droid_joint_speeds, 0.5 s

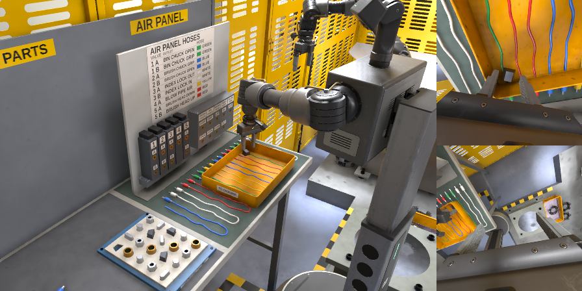R joints 129 36 -132 86 -75 32 132, 565 -387 366, 0 0 -100, 0 -100 0, 110. L joints 79 -10 -107 49 -72 2 136, 567 -8 56, -1 1 -100, 26 97 0, 45. Torso joints 854. Base. Camera -390 1188 936, 60 -62 -50, -71 -70 2

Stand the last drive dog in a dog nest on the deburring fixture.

[0.00, 0.00, 0.00, 0.00, 0.00, 0.00, 0.00, 0.00, -0.05, -0.01, -0.02, -0.04, 0.05, -0.03, -0.02, 0.59, 0.000, 0.000, 0.000, 0.000]
